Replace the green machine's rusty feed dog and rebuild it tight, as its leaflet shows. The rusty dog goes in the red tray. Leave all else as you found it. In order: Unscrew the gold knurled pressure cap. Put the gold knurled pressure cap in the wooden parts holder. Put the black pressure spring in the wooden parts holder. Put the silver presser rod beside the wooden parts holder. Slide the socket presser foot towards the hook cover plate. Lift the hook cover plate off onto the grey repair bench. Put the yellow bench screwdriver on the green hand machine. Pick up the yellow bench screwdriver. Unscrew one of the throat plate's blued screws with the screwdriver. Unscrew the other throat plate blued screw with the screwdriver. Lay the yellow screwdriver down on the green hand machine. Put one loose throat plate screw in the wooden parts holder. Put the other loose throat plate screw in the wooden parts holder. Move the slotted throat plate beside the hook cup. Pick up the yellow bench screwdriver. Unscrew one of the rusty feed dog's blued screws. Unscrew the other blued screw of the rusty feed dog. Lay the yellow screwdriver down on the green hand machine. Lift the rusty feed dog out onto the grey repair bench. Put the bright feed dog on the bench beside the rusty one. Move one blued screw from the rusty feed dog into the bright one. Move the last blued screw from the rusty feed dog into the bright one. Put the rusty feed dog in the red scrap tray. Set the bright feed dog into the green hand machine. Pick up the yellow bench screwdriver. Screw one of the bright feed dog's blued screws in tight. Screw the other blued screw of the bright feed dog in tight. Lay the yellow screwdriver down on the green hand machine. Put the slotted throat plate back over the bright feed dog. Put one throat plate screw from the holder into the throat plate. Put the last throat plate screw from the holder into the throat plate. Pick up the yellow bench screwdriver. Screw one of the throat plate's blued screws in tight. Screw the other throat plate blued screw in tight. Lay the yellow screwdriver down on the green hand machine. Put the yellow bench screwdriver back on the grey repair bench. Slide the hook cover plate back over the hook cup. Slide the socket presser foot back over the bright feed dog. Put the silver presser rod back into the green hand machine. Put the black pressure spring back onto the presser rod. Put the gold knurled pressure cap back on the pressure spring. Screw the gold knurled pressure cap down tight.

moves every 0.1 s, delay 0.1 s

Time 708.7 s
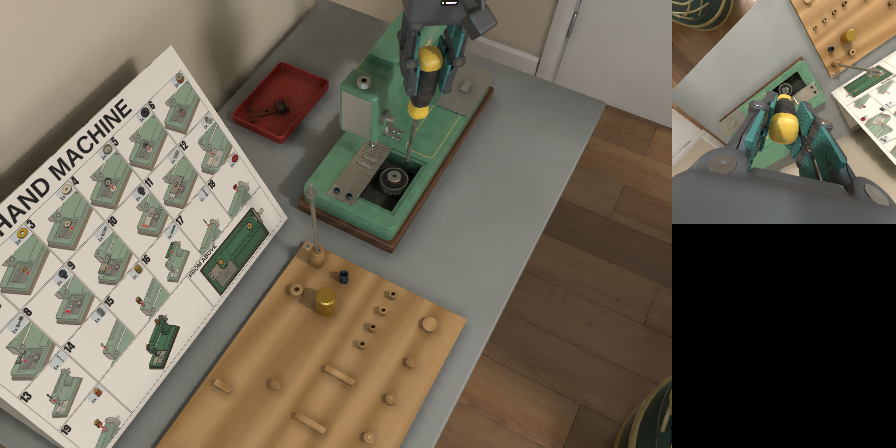C555 R520639406497600502402497480028e617590473

R461504487499480498500
R469506495500483500500
R479506504501488501500
R489505507501493501500
hold
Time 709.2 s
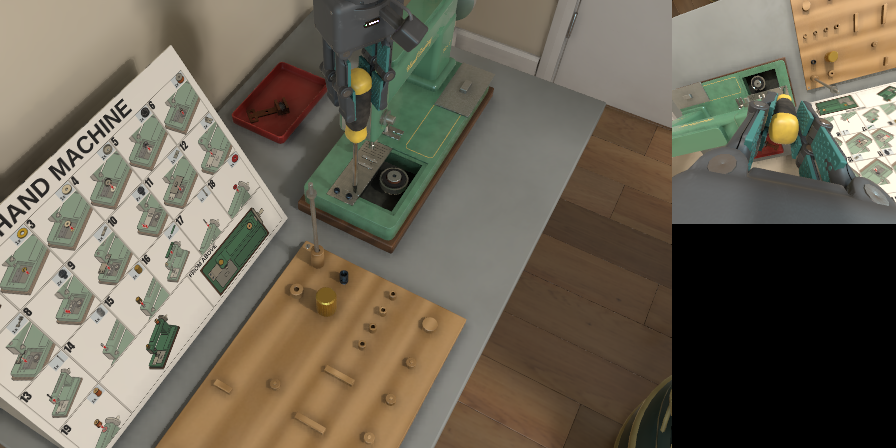C555 R503641402501600500413501451028e607595461

hold
R500499500
hold
R500501500500497500500
R500503501500492500500
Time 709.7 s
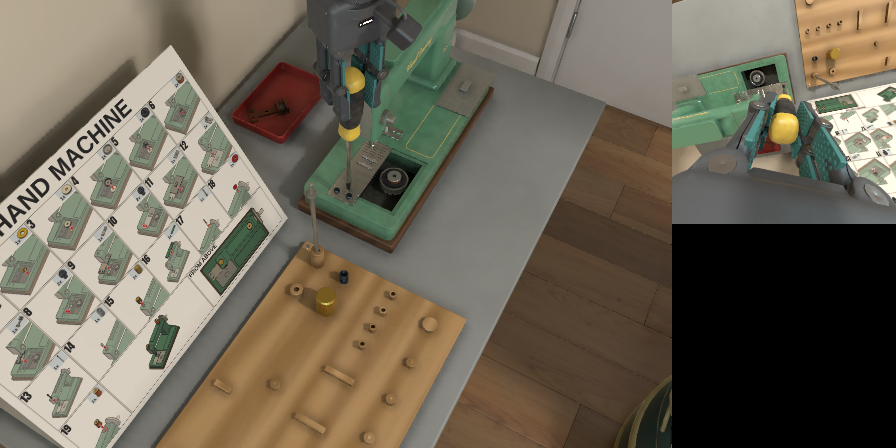C555 R503642403500600500414500449028e607595461

R500503501500491500500
R500503501500493500500
R500502500500495500500
R500501500500497500500
hold
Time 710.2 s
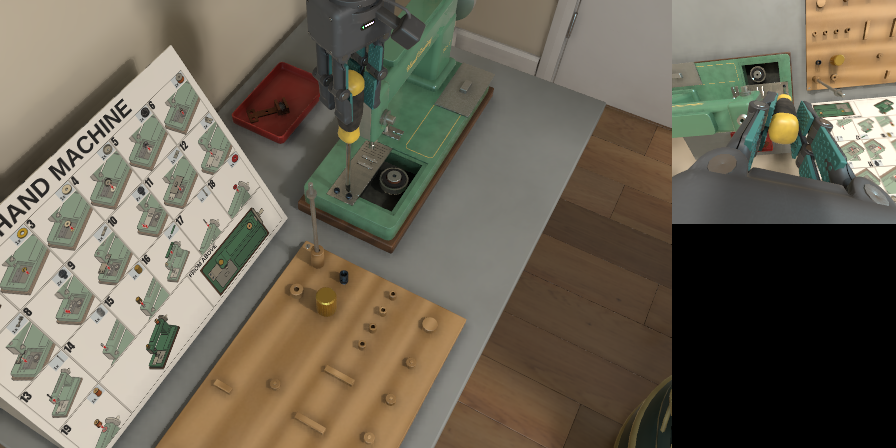C555 R502643404500600500421500439028e607597461

hold
hold
R501500499
R501501497
R501502498
R500503499
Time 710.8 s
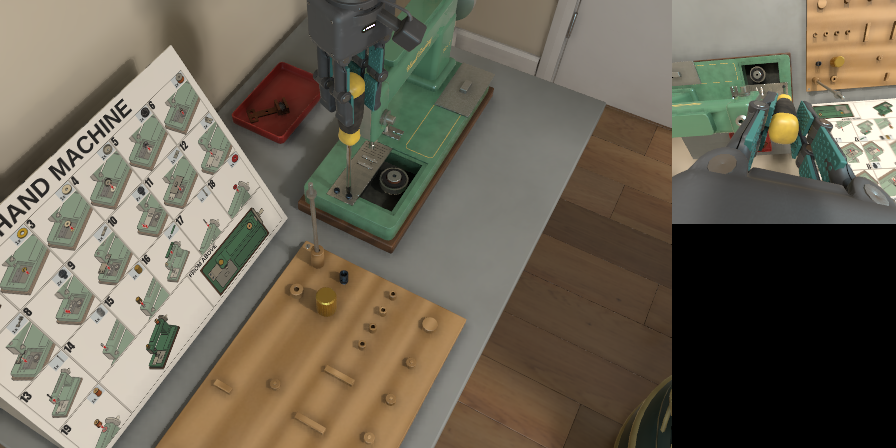C555 R503644403500600500421500438028e607597461

R500503500
R500503500
R500503499
R500503499
R500499500
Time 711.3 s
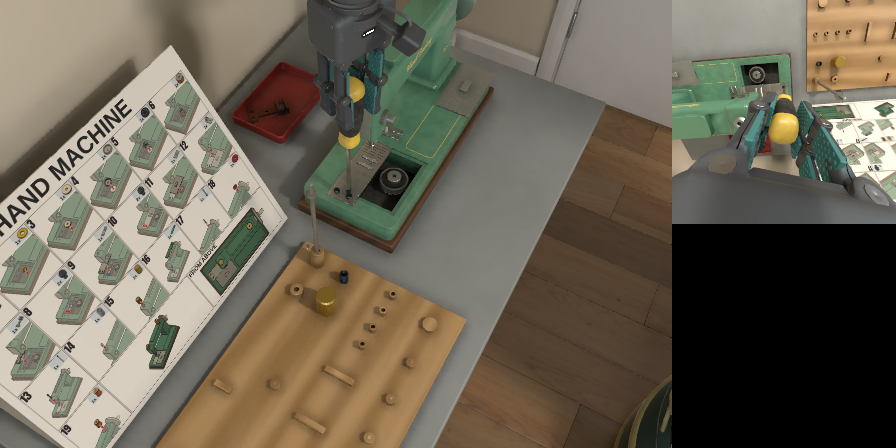C555 R503645403500600501421500438028e607597461

hold
hold
hold
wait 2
R501499500500499500500
R502499500
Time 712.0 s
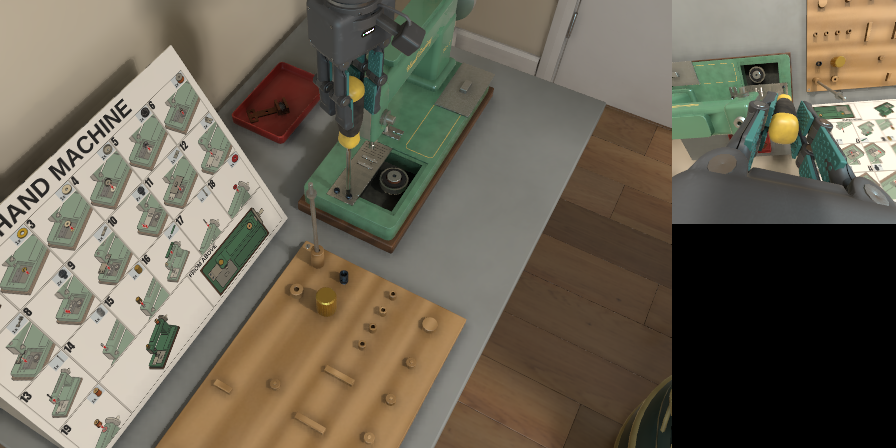C555 R503645403500600500421500438028e607597462

hold
R501501500500502500500
R500502500500510500500
R500502500500520500500
R500501499500534500500
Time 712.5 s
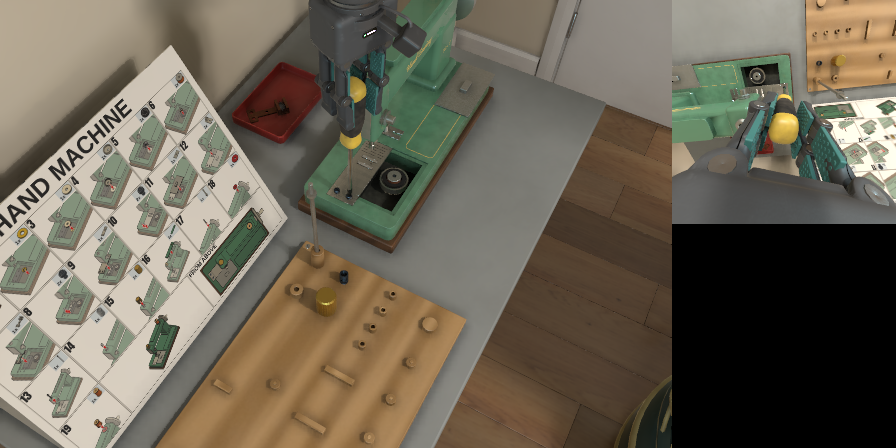C555 R503646403500600500415500447028e607597462

R500501499500545500500
R500501499500550499500
R500501499500552499500
R500501499500551499500
R500501499500551499500
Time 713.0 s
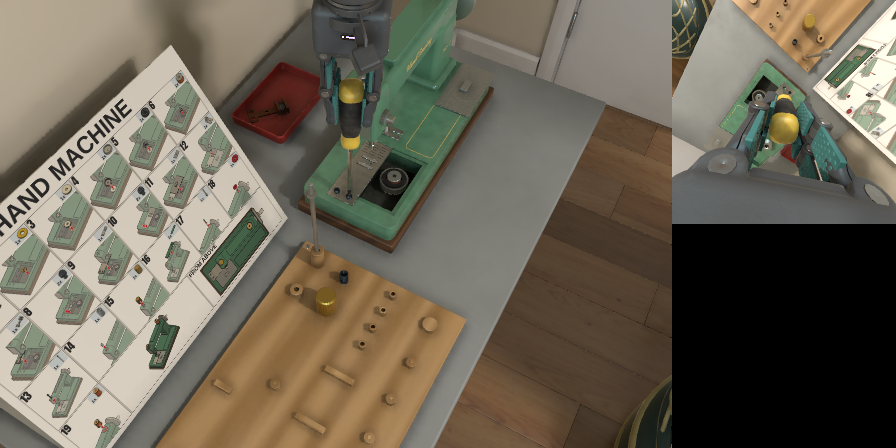C555 R503646403500600500405500532028e608592461

R500501498500551499500
R500501499500551499500
R500501499500551499500
R500501499499551499500
R500501500499551499500
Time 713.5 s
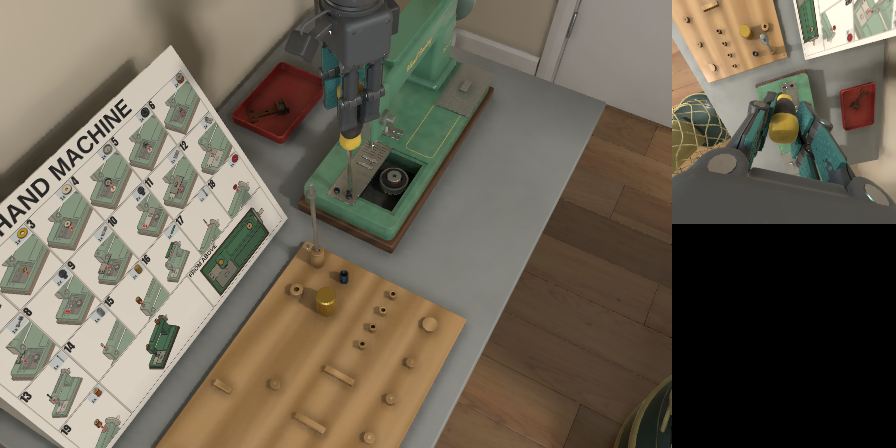C555 R503646403500600500475500597028e609587458

R499501500499551499500
R499501500500551499500
R499501499500551499500
R500501500500551499500e501493496
R500501500500547499500
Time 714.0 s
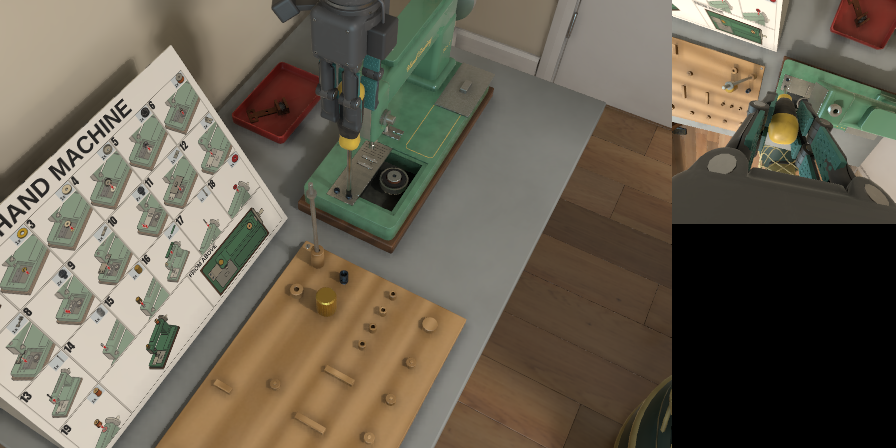C555 R503646403500600499567500574028e610582456

R500498500500525499500
R500496500500500500500
R500494500500475500500
R501495500500456500500
R501498500500449500500
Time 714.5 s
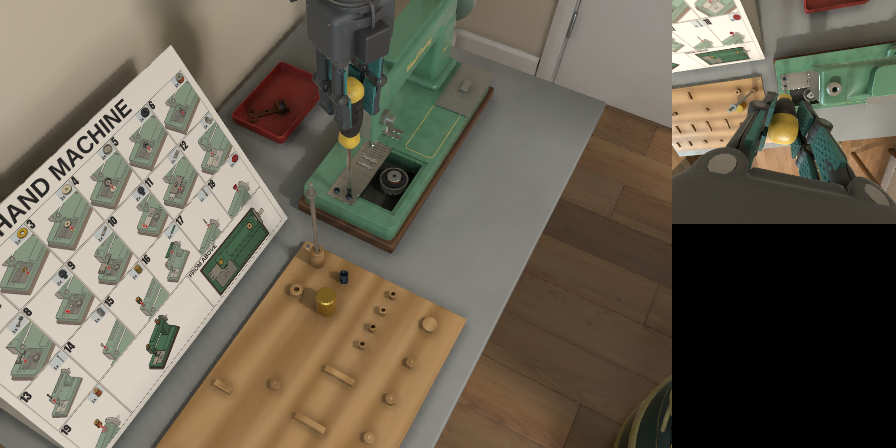C555 R503644403500600499571500571028e610582456

R500499500500449501500
R500499500500449501500
R501500500500448500500
R500500500500449500500
R500500500500448501500
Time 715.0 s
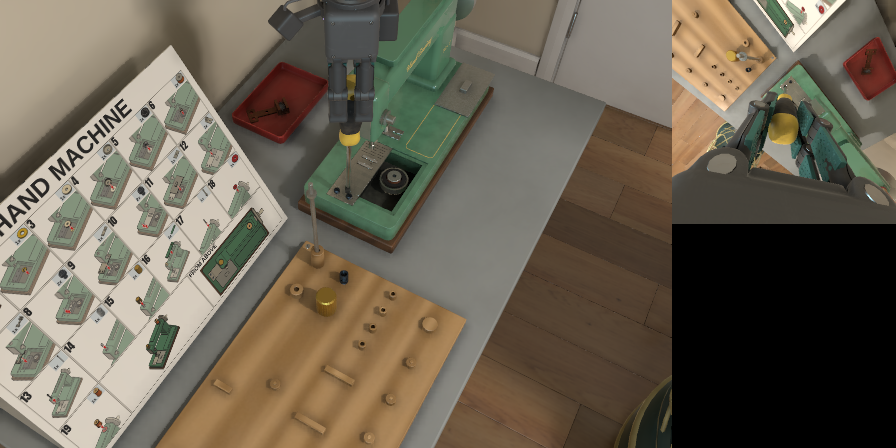C555 R503644403501600500479500598028e609588458

R500500501500448501500
R501499500500448500500
R500500500500449500500
R500500500500448501500
R500499501500449501500
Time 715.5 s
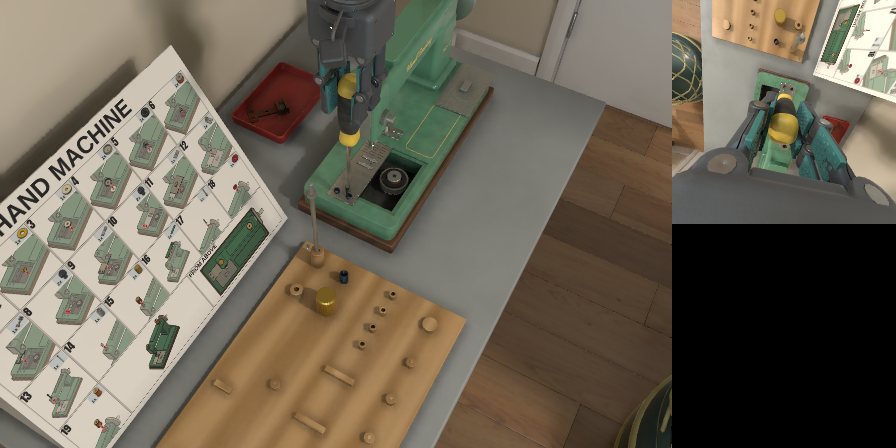C555 R503644403500600500407500536028e608593461

R501499500500450500500
R500500499500453500500
R499500499500460500500
R500500501500468500500
R500499500500479501500
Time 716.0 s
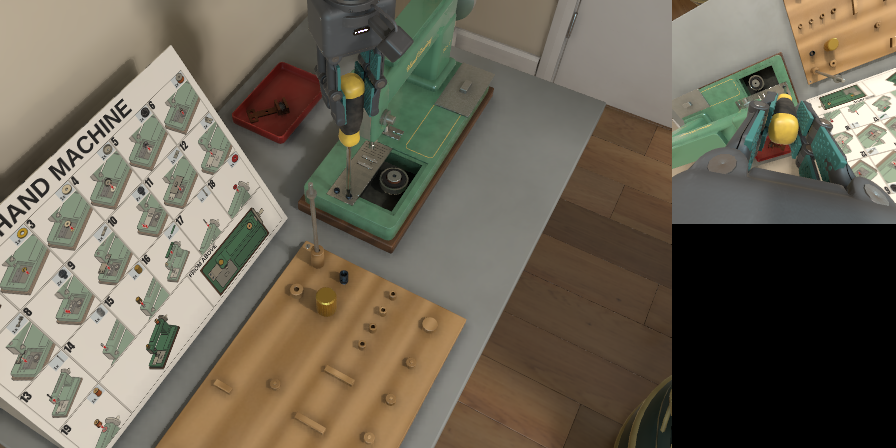C555 R503644403500600500412500452028e607596461

R500499500500489501500
hold
hold
R501501501500497500500
R502503501500495500500
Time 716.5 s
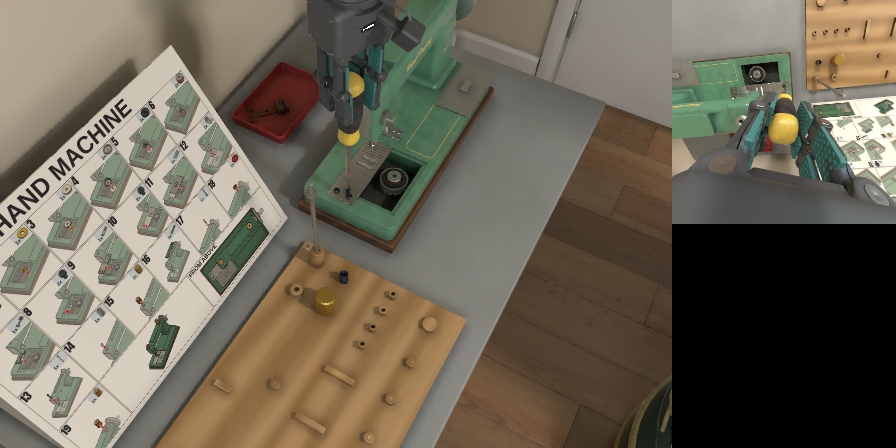C555 R503644404500600500421500439028e607597462

R501503501
R500502500500501500500
R501502500500509500500
R501502499500520499500
R501503499500533499500
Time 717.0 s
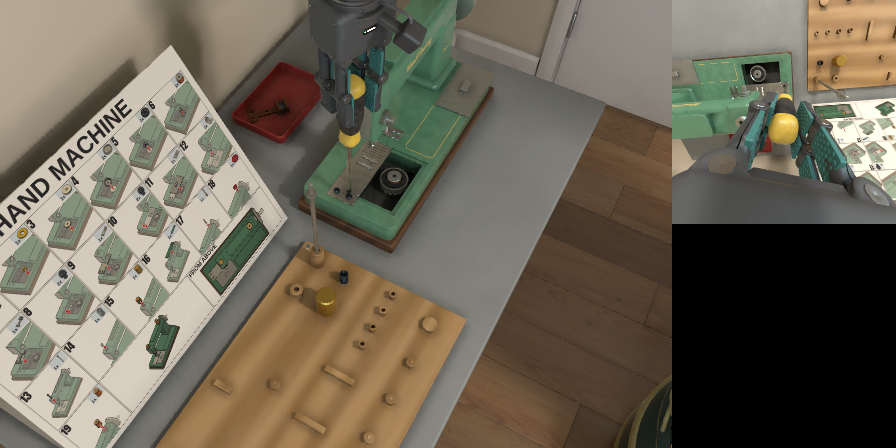C555 R503645404499600500417499444028e608597463

R501503499500544499500
R502503498500548499500
R501503498500549499500
R501503498500551498500
R500503498499552498500
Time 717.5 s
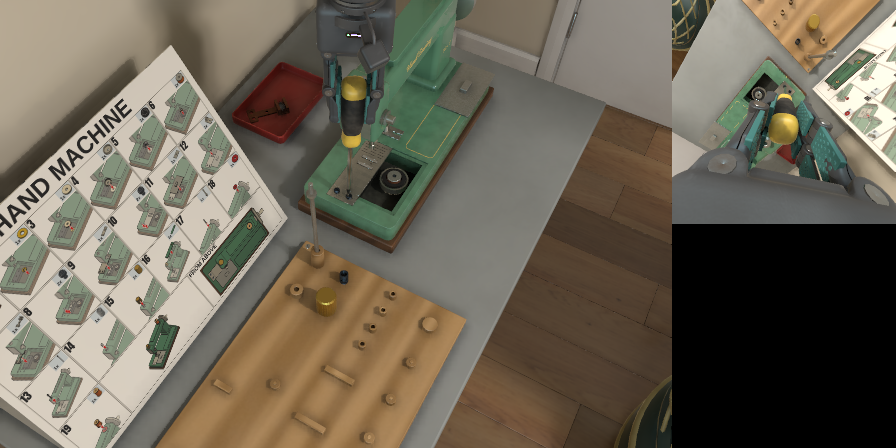C555 R504645404499600501403499526028e609592461

R500503498499552499500
R500503498500552499500e499496496
R499503497500552499500
R498503498499552499500
R499503499499552499500
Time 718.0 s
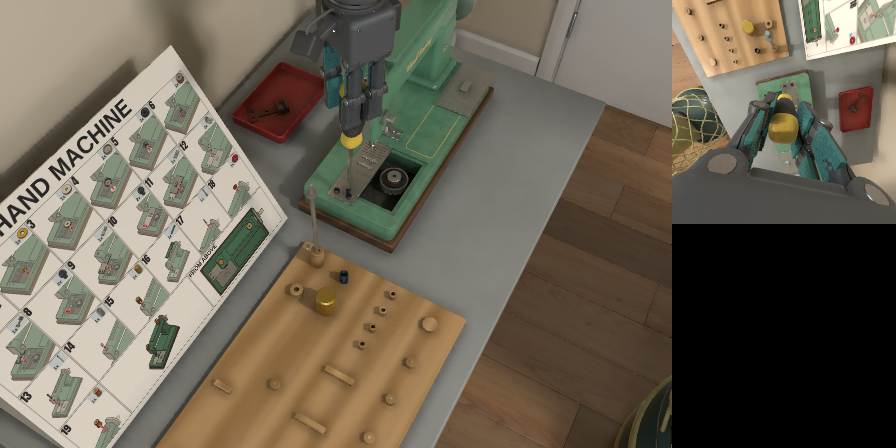C555 R503645403500600501460499592028e609589460

R499503499500552499500
R499503499500552499500
R499503500500552500500
R499503501500551500500
R500503501500550499500
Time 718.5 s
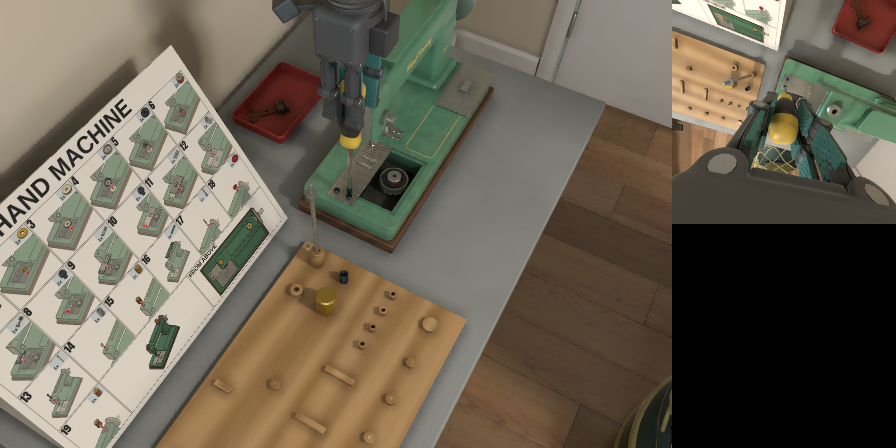C555 R503645403500600499563501577028e610582457

R500501500500531499500
R500498499501505499500
R500496498501479500500
R500496497500460500500
R501498499500451500500
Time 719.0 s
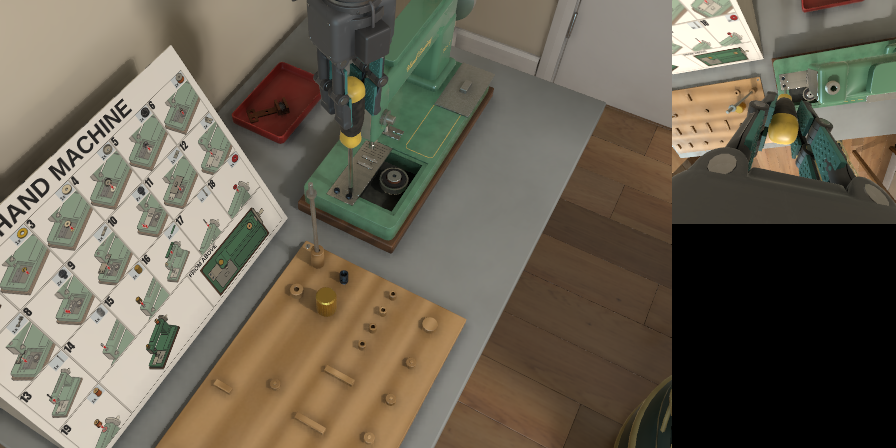C555 R503644403500600500573500568028e610582456

R501499500500449501500
R501499500500448501500
R501499500500448500500
R500499501500449500500
R500500501500449500500
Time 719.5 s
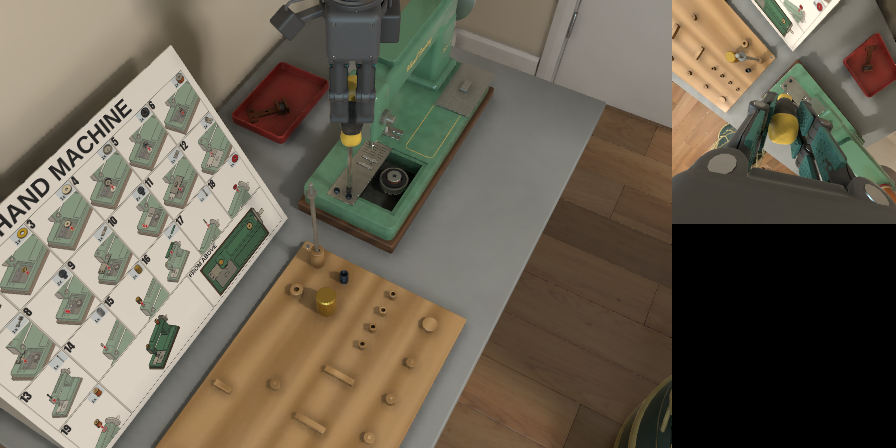C555 R503644403501600500483500598028e609588459

R500500501500449501500
R500500501500448501500
R501500501500449500500e497515505
R500500500500450500500
R499500501500451500500
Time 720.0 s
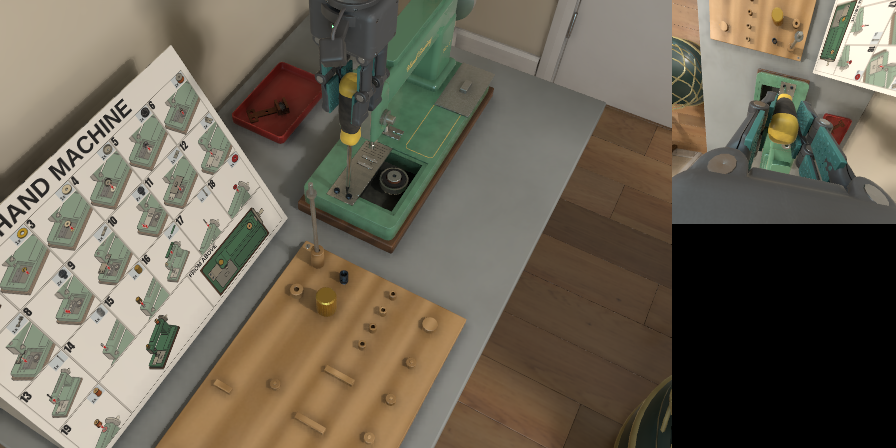C555 R503644403500600500408500540028e608594461

R500499500500451500500
R500500500500452500500
R499500500500457501500
R499500500500465501500
R500499500500477500500
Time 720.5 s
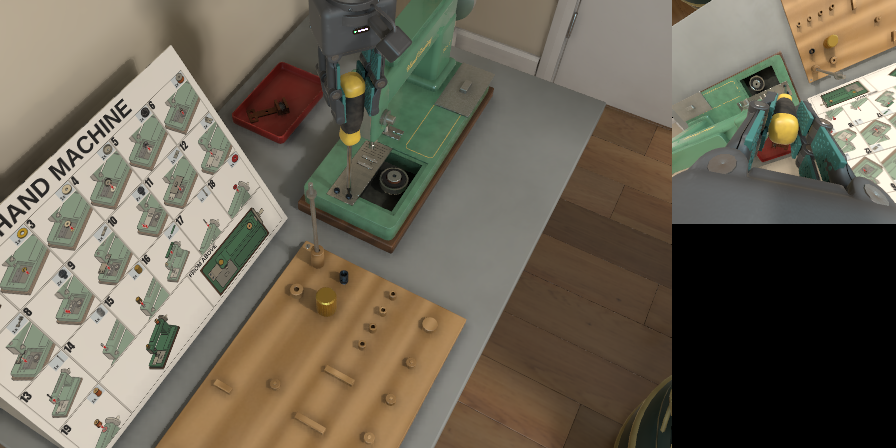C555 R503644404500600500411500455028e607598462

R500499500500487500500
R500500500500494500500
R500500500500498500500
hold
hold
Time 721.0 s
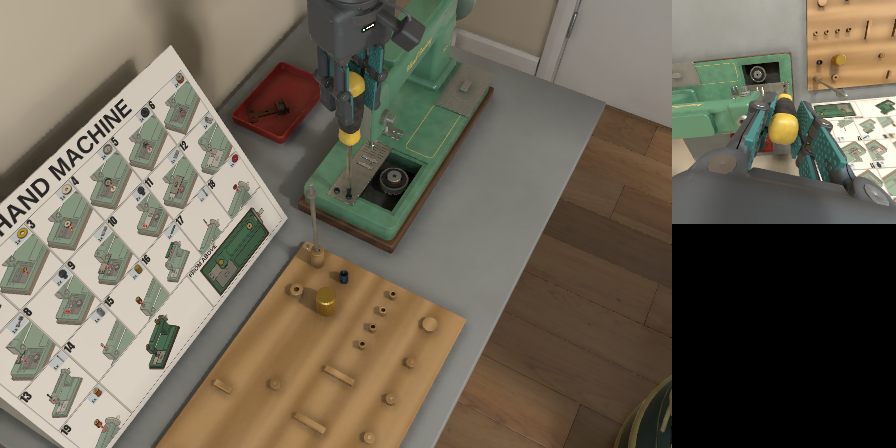C555 R503644404500600500421500439028e607598462

R501501500500508500500
R502502500500514500500
R502502500500510500500
R501502500500505500500
R500502500500510500500e499502500
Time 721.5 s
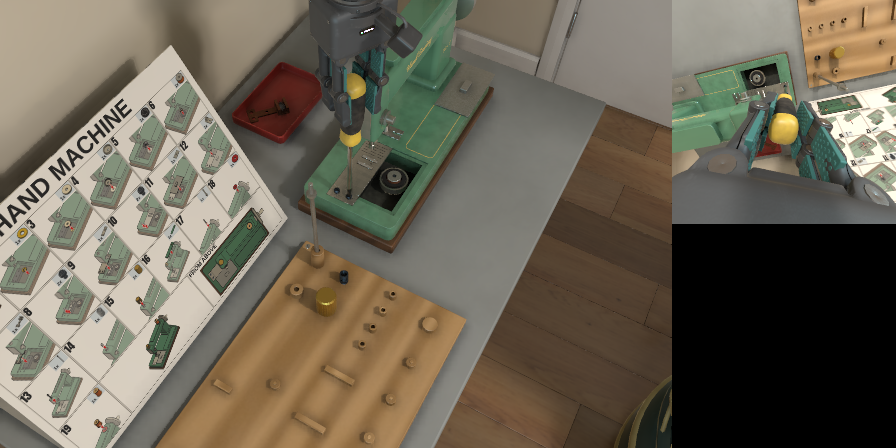C555 R503645404500600500413500451028e607598463

R501502499500520500500
R501503498500533499500e505475493
R501503498500545499500e509454485
R501503498501550499500e507463485
R501503498501551499500
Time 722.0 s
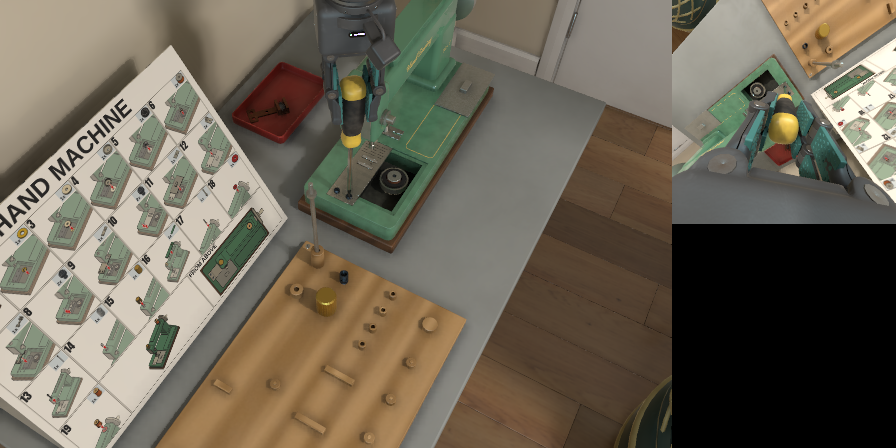C555 R503645403500600500400500508028e610585458

R500503499500551499500
R500503499500551499500
R500503498500551499500
R500503498500552499500
R499503499500552499500e501487488
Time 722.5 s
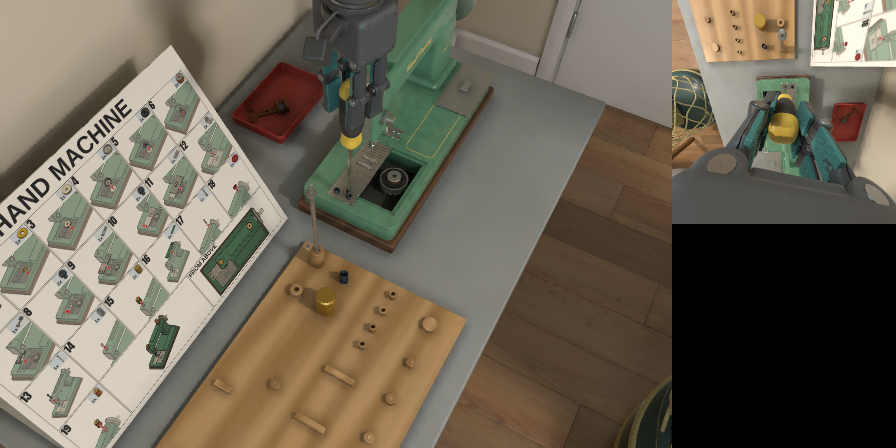C555 R503645403500600500452500588028e611578455

R499503499500552498500
R499503499500553498500
R499503500500553499500
R499504501500554499500
R500504501501553499500
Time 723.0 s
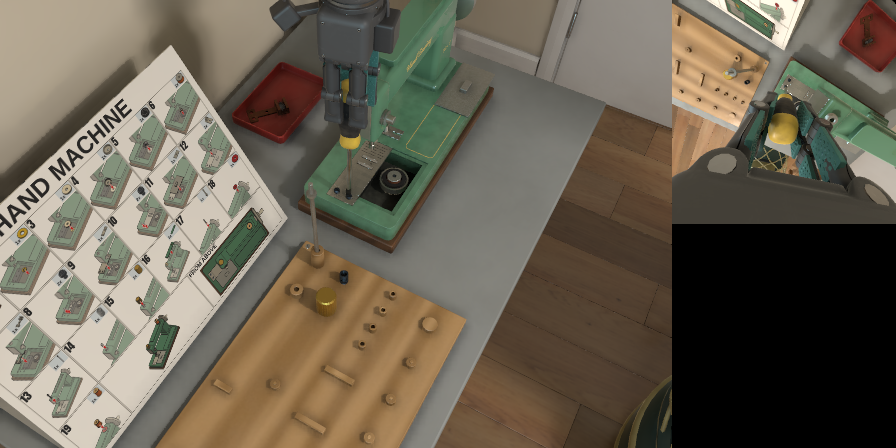C555 R503645403500600499540501592028e612573450

R500503501501548499500
R500501500501526499500
R500498500501500499500
R501496499501474499500e498503501
R501496497500455500500e497508506
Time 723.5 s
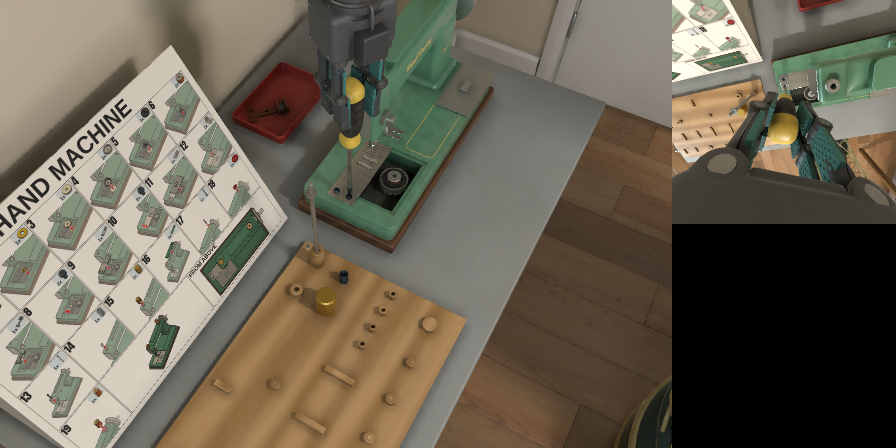C555 R503645403500600500582500558028e613569447

R501497498500448500500
R501499500500448500500
R500500500500449501500
R501500500500449501500
R501500501500449500500
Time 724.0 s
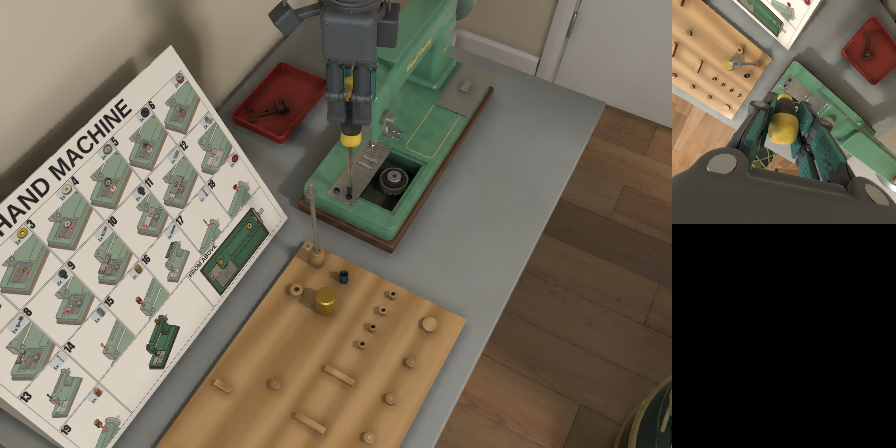C555 R503644403500600500497500600028e612576453

R500500501500448500500
R500500501500448500500
R500500501500449500500
R500499500500449500500
R500500500500449500500
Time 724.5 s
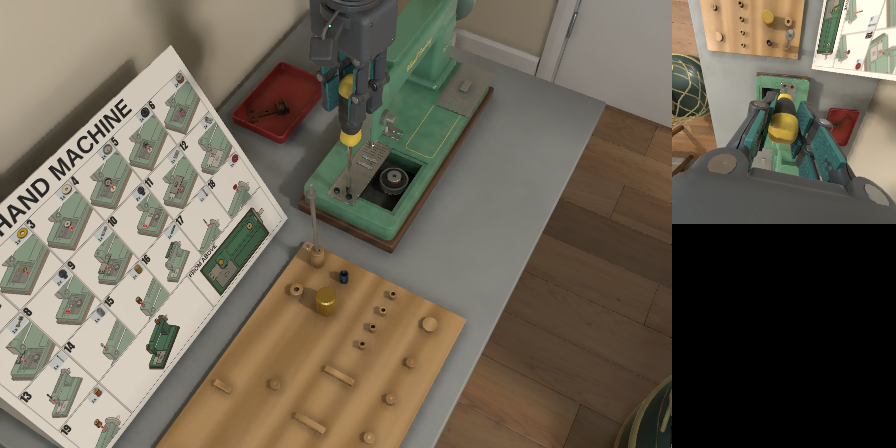C555 R503644404500600501414500552028e610583457

R500500501500449500500e498508504
R499500501500449500500
R499499500500452501500
R500500500500461500500
R500500500500471500500
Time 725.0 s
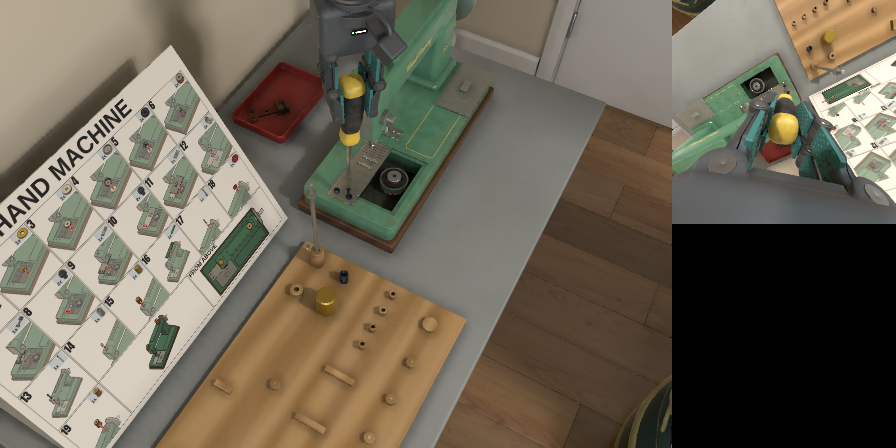C555 R503644404500600501408500461028e609588459

R500500500500482500500
R500499500500490500500
hold
hold
hold
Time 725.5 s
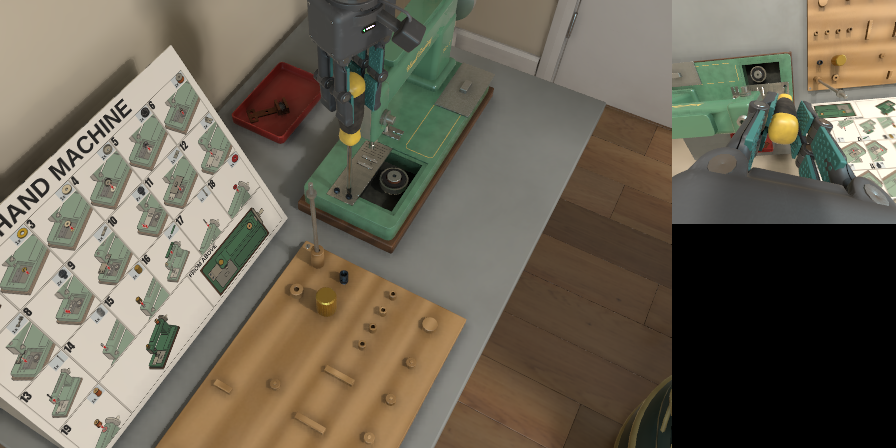C555 R503644404500600501421500439028e609589460

R501501500500502500500
R501502500500503500500
R501502500500502500500
R500502500500503500500
R501502499500510500500
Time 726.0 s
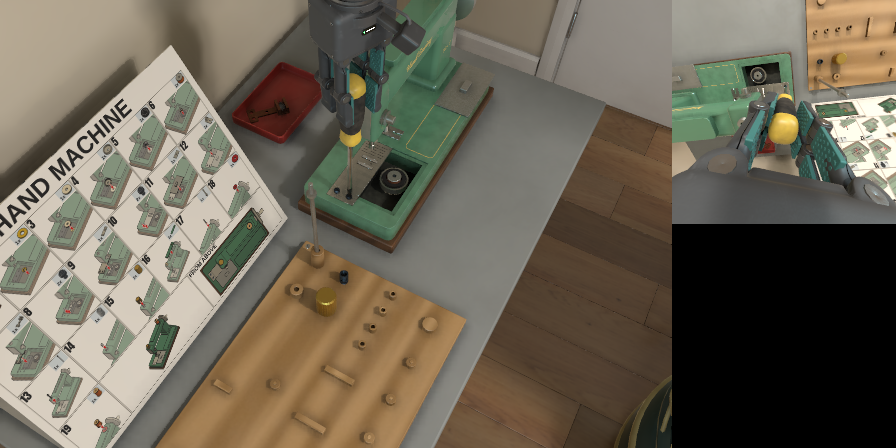C555 R503645404500600501418500442028e609589460

R501502499500520500500e502493498
R501503499500533500500e503487495
R501503498500545500500
R501503498500550499500
R500503498500551499500
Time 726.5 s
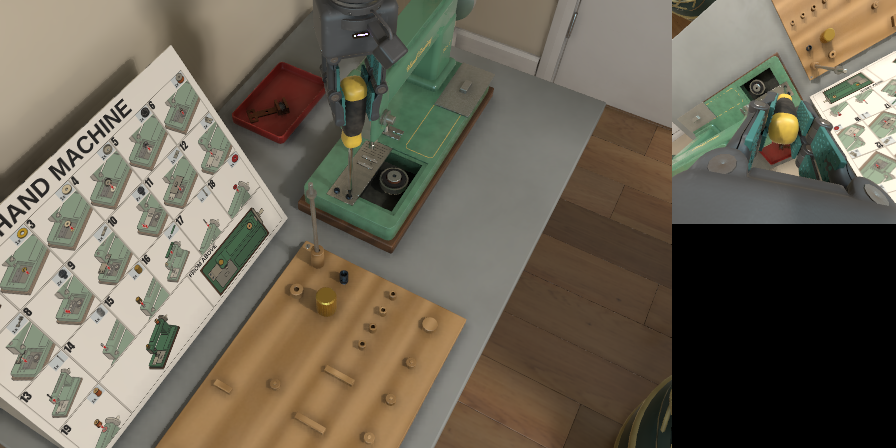C555 R504646404500600501400500498028e610583458

R500503498500552499500
R500503498500552499500
R500503498500552499500
R499503498500553499500e501486489
R499503499500553499500
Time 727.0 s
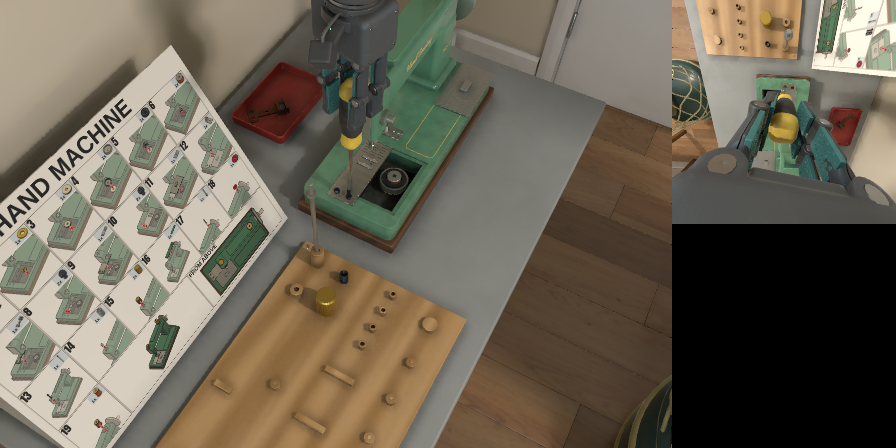C555 R503645403500600500444500583028e611577453

R499503499500552499500
R499503500500552499500
R499503500500553499500
R499503501500552499500
R500503501501552499500e503486485
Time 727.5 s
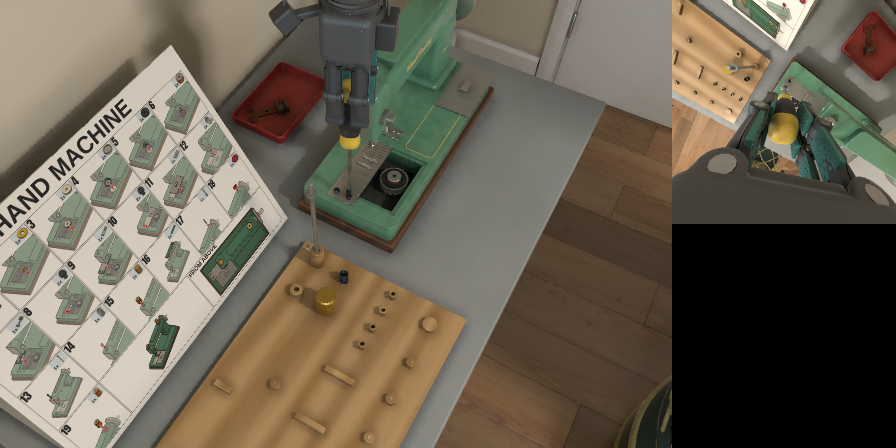C555 R503645403500600499541501591028e613570448

R501504501501554499500
R501502501501537499500
R500499501501511498500
R500497499501484498500
R501496496501461500500
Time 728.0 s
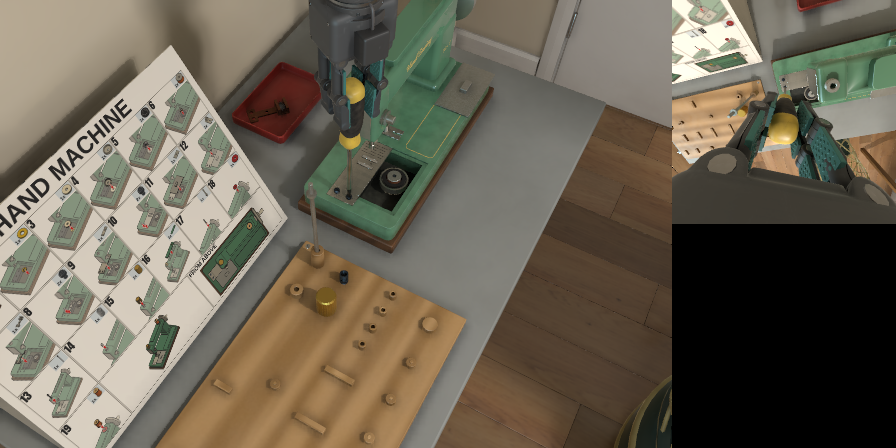C555 R503645404500600499584500554028e613567444

R501496496500449501500
R501498499500446500500e497512512
R500500501499446500500
R501500500499448500500
R501500501500448500500
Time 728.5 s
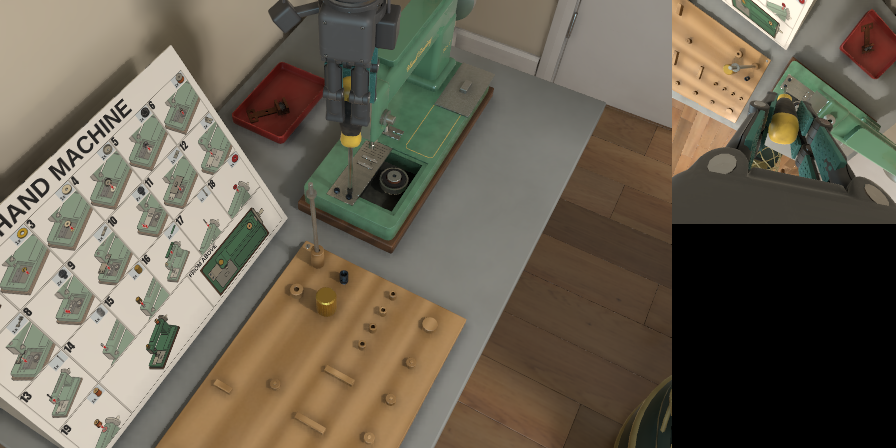C555 R503644403501600500503500600028e612574451

R501499501500448501500
R500500500500449501500
R500500501500449500500e498511506
R500500501500448500500
R500499501500449500500
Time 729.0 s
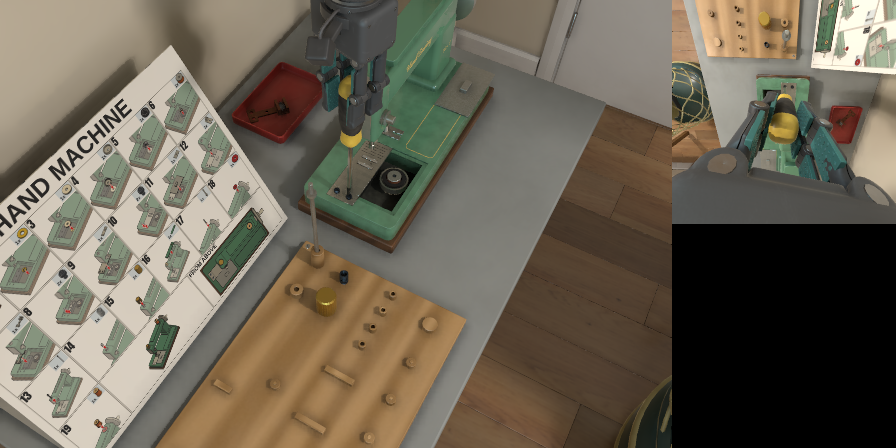C555 R503644403500600500418500557028e611580456

R500500501500449500500
R499500500500449500500
R499500500500451500500e500506503
R500500500500458501500e500500501
R500499500500468501500
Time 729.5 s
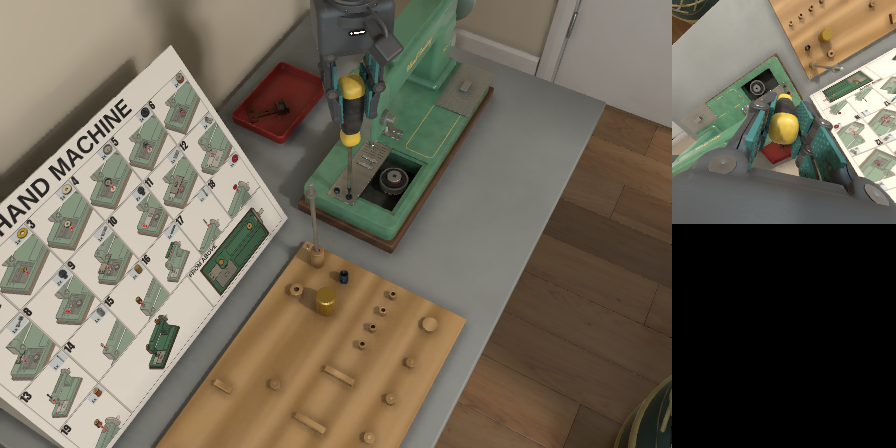C555 R503645404500600500406500465028e610585458

R500499500500479500500
R499500500500488500500
hold
R501499500500499500500
hold
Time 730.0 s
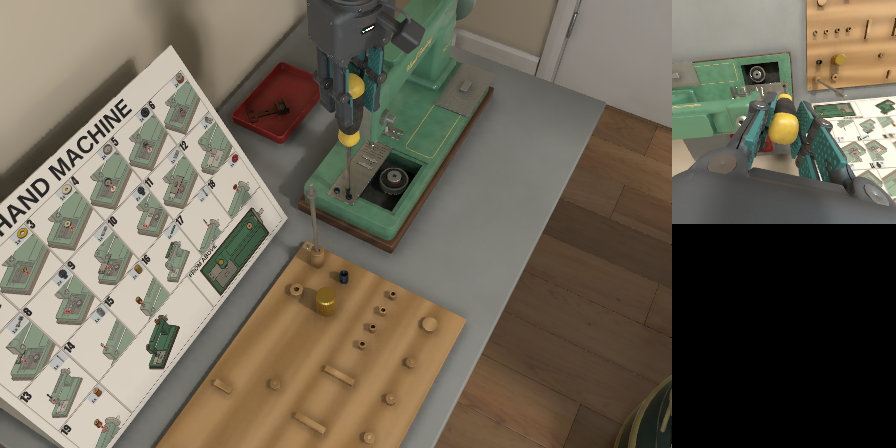C555 R503645404500600500420500440028e610586458

hold
R501501499500510500500
R502502499500518500500
R501502499500513500500
R500502500500506500500
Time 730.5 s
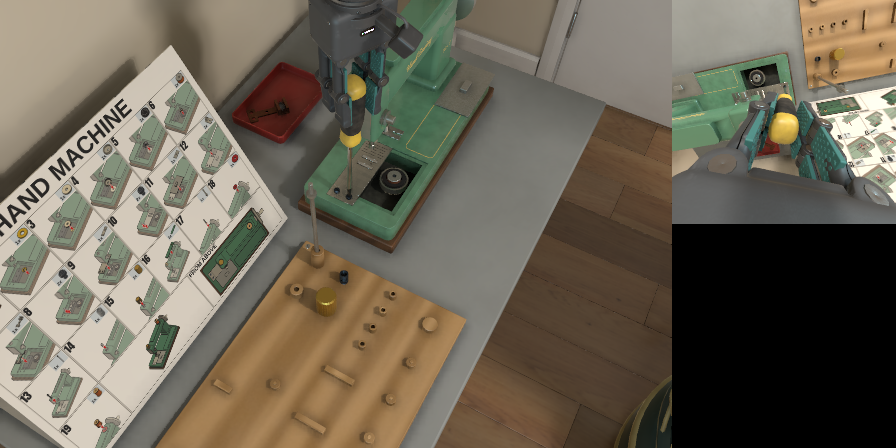C555 R503645404500600500412500453028e610585458

R500503500500510500500
R501502500500520500500
R501503499500534499500
R501503498500546499500
R500503498501551499500
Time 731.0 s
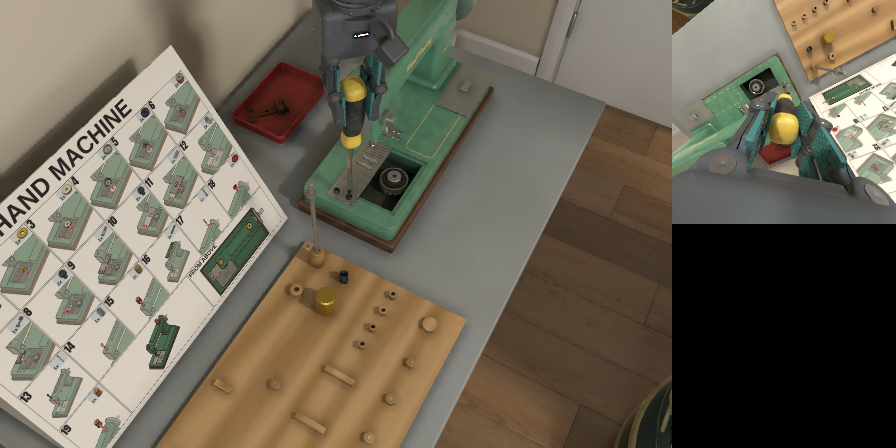C555 R503646404500600500400499494028e611582457

R500503498500552499500e501487490
R500503498500552499500
R500503498500553499500
R499503499500552498500
R499503499500552498500
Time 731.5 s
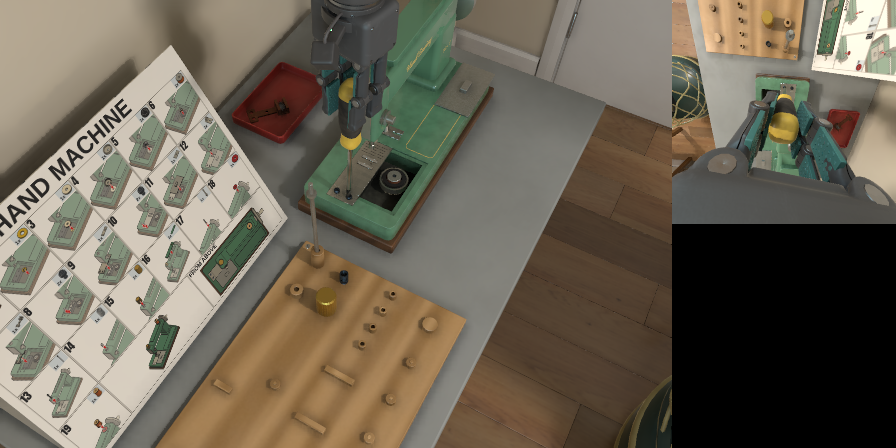C555 R503646403500600500441500581028e612575452

R499503499500553499500
R500503500500552499500e502486487
R500503500500553499500
R500504500501554499500
R500504501501554498500
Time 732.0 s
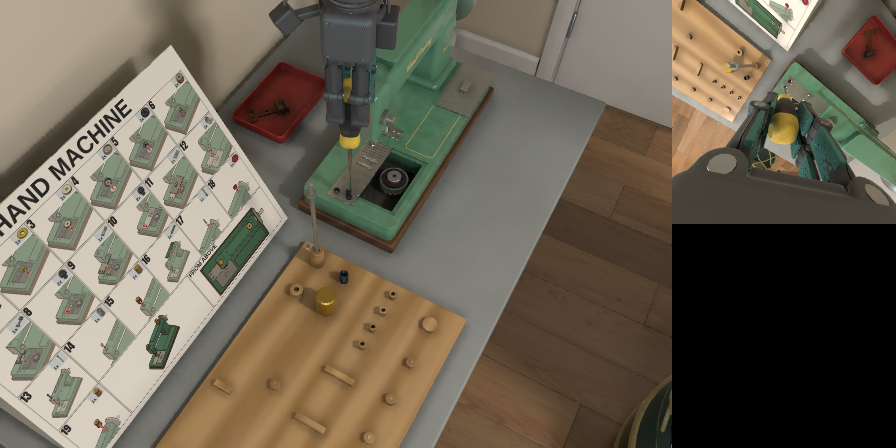C555 R503646403500600499538501593028e613568446

R501504501501555498500
R501502501501540498500
R501499500501514499500
R501497499501486499500
R500496497500463500500e497507505
